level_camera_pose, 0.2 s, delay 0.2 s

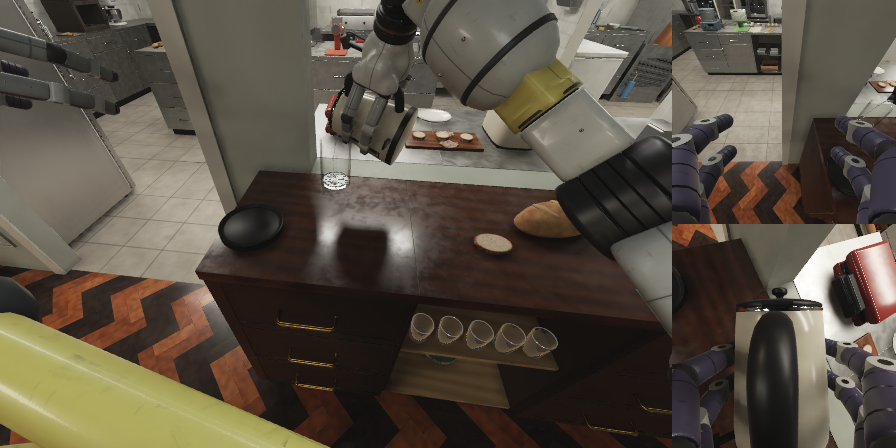R 95 297 738, -8 92 40, 51 -30 81, 120, tips 29 -77 235, 29 68 234, -29 74 235, -29 -83 235. L -533 157 556, 12 55 83, 99 0 -15, 170, tips 29 98 234, 29 -97 235, -29 -97 235, -29 98 234. Camera 1439, 0 68 74, 100 0 0
R524574434492592540551470581120t500500500i500500500m500500500r500500500 L367539389512555583599500485170t500500500i500500500m500500500r500500500

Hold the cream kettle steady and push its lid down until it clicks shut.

R523573434494592538550470581105t500526498i500461494m500460495r500543497 Li500500501
